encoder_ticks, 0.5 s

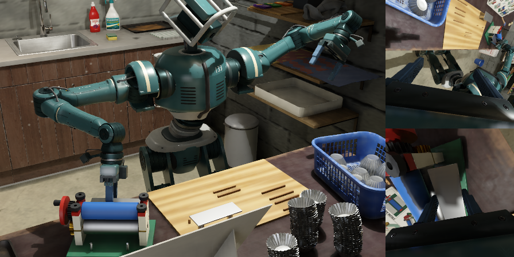R joints 59 91 -64 121 -110 75 150, 399 -440 89, 31 -17 -94, -84 41 -35, 52. L joints 55 113 -30 100 148 -103 12, 263 420 346, 10 -61 -79, -2 -79 61, 110. Torso joints 384. Base. Camera 1522 -715 851, -82 39 -42, 43 90 0
2721,3078,1317,3421,792,2906,3752,52,2669,3330,1704,3187,3730,871,2179,110,384,0,0,2048

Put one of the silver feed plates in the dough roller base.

2708,3063,1309,3398,792,2896,3745,43,2668,3329,1705,3186,3729,871,2180,110,384,0,0,2048
